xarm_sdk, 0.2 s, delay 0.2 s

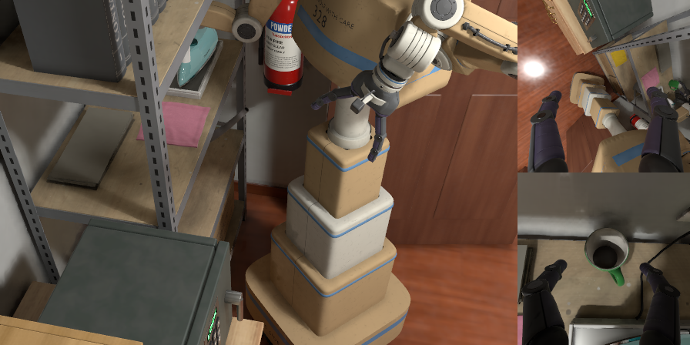R 407 -642 1062, 40 -41 -82, -71 -70 0, 113, tips 0 -65 146, 0 64 147. L 350 338 1401, 22 -34 -91, 29 -87 39, 126, tips 0 75 146, 0 -74 147. Camera 1008 1009 2200, -40 -59 -70, -83 55 1
right.set_servo_cartesian([407.0, -641.5, 1061.7, 179.9, -34.9, -45.5])
right.set_gripper_position(758)
right.move_thumb(0.0, -64.8, 145.9)
right.move_index(0.0, 64.3, 146.8)
left.set_servo_cartesian([349.9, 337.5, 1401.2, 156.7, -5.5, 20.6])
left.set_gripper_position(850)
left.move_thumb(0.0, 74.6, 146.0)
left.move_index(0.0, -74.1, 146.5)

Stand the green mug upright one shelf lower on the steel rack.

right.set_servo_cartesian([420.2, -663.3, 1033.0, 180.0, -35.0, -45.4])
right.set_gripper_position(759)
right.move_thumb(0.0, -65.1, 146.4)
right.move_index(0.0, 64.2, 147.1)
left.set_servo_cartesian([350.2, 337.0, 1401.3, 156.7, -5.5, 20.6])
